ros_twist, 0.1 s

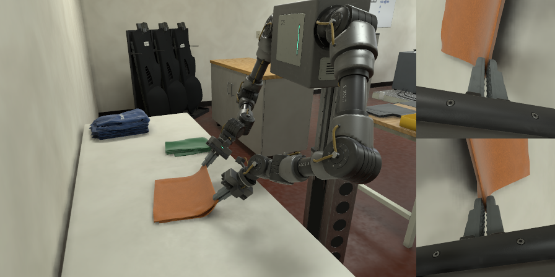R 436 -108 864, 68 18 -71, 72 1 70, 5. L 435 169 866, 66 -31 -68, -72 0 -70, 5. Base. Camera 599 1050 1446, -14 -92 -36, -99 16 -2

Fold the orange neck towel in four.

right_twist: {linear: {x: -0.091, y: -0.002, z: -0.070}, angular: {x: 0.00, y: 0.07, z: 0.00}}
right_gripper: {position: 0.007}
left_twist: {linear: {x: -0.089, y: 0.000, z: -0.082}, angular: {x: -0.01, y: 0.05, z: 0.02}}
left_gripper: {position: 0.007}
cmd_vel: {linear: {x: 0.000, y: 0.000}, angular: {z: 0.00}}
